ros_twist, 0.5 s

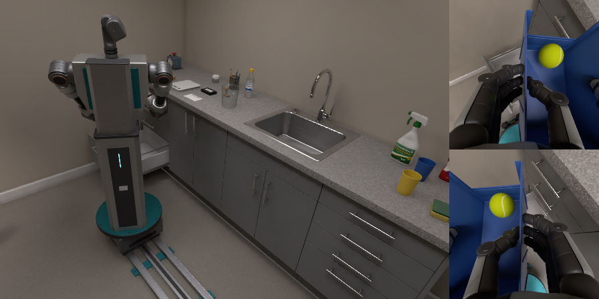R 589 -87 962, 61 10 -78, 6 -99 -8, 0, tips 0 -10 144, 23 5 147, 0 5 147, -23 4 146. L 589 62 961, 61 -10 -79, -6 -99 8, 0, tips 0 7 145, 23 -8 146, 0 -8 147, -23 -7 147. Base. Camera -1564 -169 1679, 82 -25 -51, -24 -97 8

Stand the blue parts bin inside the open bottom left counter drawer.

right_twist: {linear: {x: 0.001, y: 0.000, z: -0.091}, angular: {x: 0.00, y: 0.00, z: 0.00}}
right_gripper: {position: 0.000}
right_thumb: {thumb_x: 0.000, thumb_y: 0.000, thumb_z: 0.000}
right_index: {index_x: 0.000, index_y: 0.000, index_z: 0.000}
right_middle: {middle_x: 0.000, middle_y: 0.000, middle_z: 0.000}
right_ring: {ring_x: 0.000, ring_y: 0.000, ring_z: 0.000}
left_twist: {linear: {x: 0.001, y: -0.002, z: -0.092}, angular: {x: 0.00, y: 0.00, z: 0.00}}
left_gripper: {position: 0.000}
left_thumb: {thumb_x: 0.000, thumb_y: 0.000, thumb_z: 0.000}
left_index: {index_x: 0.000, index_y: 0.000, index_z: 0.000}
left_middle: {middle_x: 0.000, middle_y: 0.000, middle_z: 0.000}
left_ring: {ring_x: 0.000, ring_y: 0.000, ring_z: 0.000}
cmd_vel: {linear: {x: 0.000, y: 0.000}, angular: {z: 0.000}}
